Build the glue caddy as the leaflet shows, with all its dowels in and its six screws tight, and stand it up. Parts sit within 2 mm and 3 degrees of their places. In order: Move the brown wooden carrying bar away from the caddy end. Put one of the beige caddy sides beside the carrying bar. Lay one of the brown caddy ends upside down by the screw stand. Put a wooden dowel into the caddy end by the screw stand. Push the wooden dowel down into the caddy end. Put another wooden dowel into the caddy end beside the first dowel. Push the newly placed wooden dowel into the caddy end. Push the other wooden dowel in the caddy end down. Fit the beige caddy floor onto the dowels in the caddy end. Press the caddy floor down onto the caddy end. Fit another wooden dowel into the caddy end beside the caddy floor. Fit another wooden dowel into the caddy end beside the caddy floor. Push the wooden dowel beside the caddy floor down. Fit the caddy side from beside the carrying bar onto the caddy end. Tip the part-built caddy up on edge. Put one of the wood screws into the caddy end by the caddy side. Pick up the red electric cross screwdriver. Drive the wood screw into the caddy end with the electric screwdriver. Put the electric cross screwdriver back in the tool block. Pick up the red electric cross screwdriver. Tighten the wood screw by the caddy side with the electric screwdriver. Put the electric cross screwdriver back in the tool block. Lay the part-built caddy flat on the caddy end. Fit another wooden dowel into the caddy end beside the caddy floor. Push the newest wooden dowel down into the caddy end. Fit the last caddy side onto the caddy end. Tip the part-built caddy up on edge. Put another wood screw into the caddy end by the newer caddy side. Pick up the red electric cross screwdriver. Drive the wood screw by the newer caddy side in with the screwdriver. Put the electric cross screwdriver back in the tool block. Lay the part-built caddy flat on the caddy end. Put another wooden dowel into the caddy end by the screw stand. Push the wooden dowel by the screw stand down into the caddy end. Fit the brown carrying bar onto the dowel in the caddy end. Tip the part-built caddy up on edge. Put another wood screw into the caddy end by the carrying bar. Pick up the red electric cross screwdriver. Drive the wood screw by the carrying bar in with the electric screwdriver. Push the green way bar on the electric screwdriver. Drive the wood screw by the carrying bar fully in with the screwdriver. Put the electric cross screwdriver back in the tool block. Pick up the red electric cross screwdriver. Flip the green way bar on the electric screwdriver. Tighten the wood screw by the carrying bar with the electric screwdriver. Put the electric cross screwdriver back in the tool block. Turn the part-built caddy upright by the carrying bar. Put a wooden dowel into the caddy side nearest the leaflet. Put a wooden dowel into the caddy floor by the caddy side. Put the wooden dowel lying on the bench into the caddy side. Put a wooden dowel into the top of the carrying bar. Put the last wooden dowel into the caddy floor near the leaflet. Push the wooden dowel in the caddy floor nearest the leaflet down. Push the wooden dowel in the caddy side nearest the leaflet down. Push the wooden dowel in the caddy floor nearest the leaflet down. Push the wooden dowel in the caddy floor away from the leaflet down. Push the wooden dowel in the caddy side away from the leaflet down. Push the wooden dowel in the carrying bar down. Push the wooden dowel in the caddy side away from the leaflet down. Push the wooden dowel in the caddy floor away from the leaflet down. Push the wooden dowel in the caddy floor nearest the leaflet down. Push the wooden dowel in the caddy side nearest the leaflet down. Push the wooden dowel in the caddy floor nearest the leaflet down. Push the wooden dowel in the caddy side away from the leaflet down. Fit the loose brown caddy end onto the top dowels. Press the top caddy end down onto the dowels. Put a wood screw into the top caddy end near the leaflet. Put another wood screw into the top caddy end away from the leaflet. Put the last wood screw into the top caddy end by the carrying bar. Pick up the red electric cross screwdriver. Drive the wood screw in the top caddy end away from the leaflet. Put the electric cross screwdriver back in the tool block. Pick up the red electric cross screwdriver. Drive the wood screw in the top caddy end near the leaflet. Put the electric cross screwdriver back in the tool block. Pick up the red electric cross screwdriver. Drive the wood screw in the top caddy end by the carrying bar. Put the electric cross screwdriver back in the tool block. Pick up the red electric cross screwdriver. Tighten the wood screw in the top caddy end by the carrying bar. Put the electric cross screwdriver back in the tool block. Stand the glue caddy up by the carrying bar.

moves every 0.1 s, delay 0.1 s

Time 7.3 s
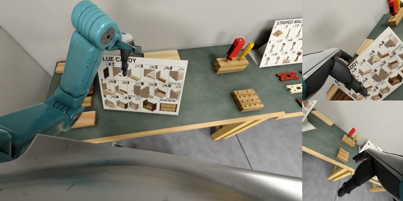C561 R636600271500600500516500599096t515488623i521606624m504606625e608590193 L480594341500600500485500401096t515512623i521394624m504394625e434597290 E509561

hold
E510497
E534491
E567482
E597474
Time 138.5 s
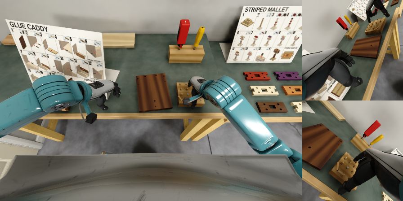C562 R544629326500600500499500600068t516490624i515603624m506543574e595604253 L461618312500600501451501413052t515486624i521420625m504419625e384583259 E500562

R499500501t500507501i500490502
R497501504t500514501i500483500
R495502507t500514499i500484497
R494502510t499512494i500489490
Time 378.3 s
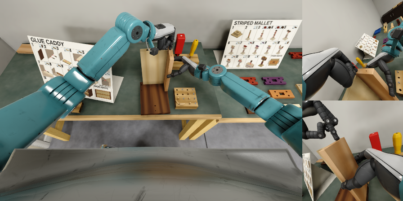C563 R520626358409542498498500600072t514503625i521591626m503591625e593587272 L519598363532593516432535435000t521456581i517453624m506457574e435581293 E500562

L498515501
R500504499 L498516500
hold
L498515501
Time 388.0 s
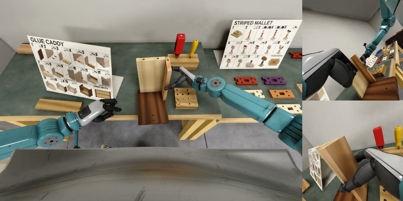C563 R516629343409542497496500600095t515493624i522604625m505603626e600587265 L466616299564568535446573457000t521456580i517453624m506457574e369567241 E500562

Ri499500500
hold
Ri500503499
Ri500502500
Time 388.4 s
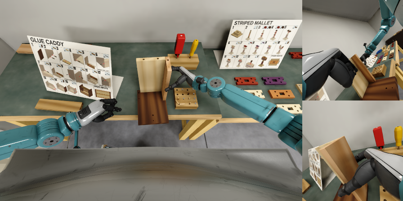C563 R516628343409542497496500600096t515488623i521605625m504606625e600587265 L466616299564568535446573457000t521456580i517453624m506457574e369567241 E500562

hold
hold
hold
hold
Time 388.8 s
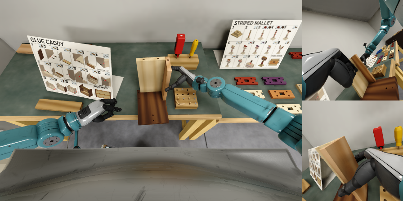C563 R516628343409542497497500600096t515488623i521606624m504606625e600587265 L466616299564568535446573457000t521456580i517453624m506457574e369567241 E500562

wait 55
R508496500
R516492501t500501501i500498501m500498500
R520490501502498498500i500499501m500499500
R519491501505496494500t500502501i500498501m500498500
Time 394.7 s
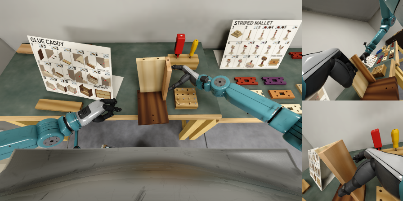C563 R522626343410543497496499600096t515488623i521605624m504605625e604585263 L466616299564568535446573457000t521456580i517453624m506457574e369567241 E500562

R513493500508495491500
R507495501509494490500t500502501i500498501m500498500
R505496502510493489500m500498500
R504496502510492489500t500502501i500498501m500498500
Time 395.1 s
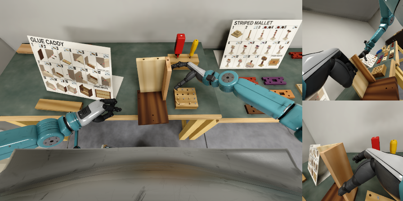C563 R526624344416555496488489599096t515490624i521603625m504604625e607582264 L466616299564568535446573457000t521456580i517453624m506457574e369567241 E500562

R504496502510492489500t500505501m500499500
R504497501509493489500t500512503i500494502m500497501
R503497501509493489500t500502500i500498500m500497500
R503496502510493489500t500508502i500497501m500496500
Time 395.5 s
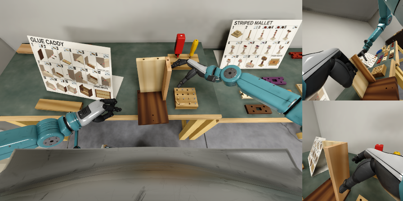C563 R528623344428569496474479594087t515498626i521599626m504601626e608578266 L466616299564568535446573457000t521456580i517453624m506457574e369567241 E500562

R503496501510493489500t500495499i500503499m500500499
R504496501510493489500t500499499i500499499m500497500
R504496501510493489500i500500499e504488506
R503497501509493489500i500502499m500496500
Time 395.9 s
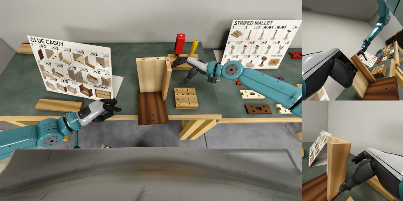C563 R530622345440580500460470587085t515497625i521595627m504598625e610574268 L466616299564568535446573457000t521456580i517453624m506457574e369567241 E500562

R503496501510493489500t500502499i500505498
R503497500510493489500t500503500i500502498m500497500
R503497500510492489500i500502499
R503497500509492489500t500517501i500495501m500493500
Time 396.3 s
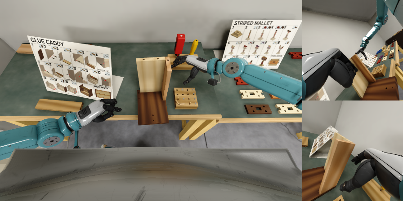C563 R533621346456590508444466576080t515499625i521596626m504594625e612569271 L466616299564568535446573457000t521456580i517453624m506457574e369567241 E500562

R503497500509493489500t500502500i500501499m500498500
R504498500510493489500t500500499i500498499m500498500
R505497500510493489500t500498499i500502499m500499500
R504497500510493489500t501514499i500495501m500493499
